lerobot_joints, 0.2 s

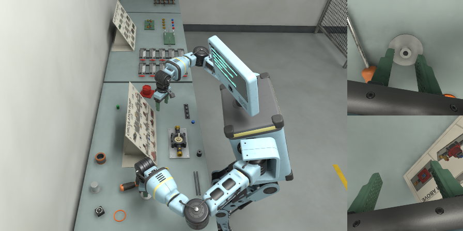R joints 123 51 -99 105 -85 87 -97, 497 -267 122, 0 1 -100, 51 86 1, 76. L joints 99 47 -80 95 80 -89 48, 527 271 34, 0 0 -100, 0 100 0, 34. Torso joints 428. Base. Camera 402 962 1260, 1 -71 -70, -100 -6 4
{"right_j1.pos": 123.4, "right_j2.pos": 51.4, "right_j3.pos": -98.7, "right_j4.pos": 104.5, "right_j5.pos": -84.8, "right_j6.pos": 86.8, "right_j7.pos": -97.0, "right_grip.pos": 69, "left_j1.pos": 99.0, "left_j2.pos": 47.3, "left_j3.pos": -80.3, "left_j4.pos": 95.4, "left_j5.pos": 79.5, "left_j6.pos": -89.5, "left_j7.pos": 47.5, "left_grip.pos": 31, "t1.pos": 428.1, "forward.pos": 0.0, "left.pos": 0.0, "turn_left.pos": 0.0}

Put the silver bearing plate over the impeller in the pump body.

{"right_j1.pos": 123.4, "right_j2.pos": 51.4, "right_j3.pos": -98.7, "right_j4.pos": 104.5, "right_j5.pos": -84.8, "right_j6.pos": 86.8, "right_j7.pos": -97.0, "right_grip.pos": 69, "left_j1.pos": 97.6, "left_j2.pos": 47.1, "left_j3.pos": -80.6, "left_j4.pos": 94.8, "left_j5.pos": 78.5, "left_j6.pos": -88.1, "left_j7.pos": 47.3, "left_grip.pos": 26, "t1.pos": 428.1, "forward.pos": -0.1, "left.pos": 0.1, "turn_left.pos": 0.0}
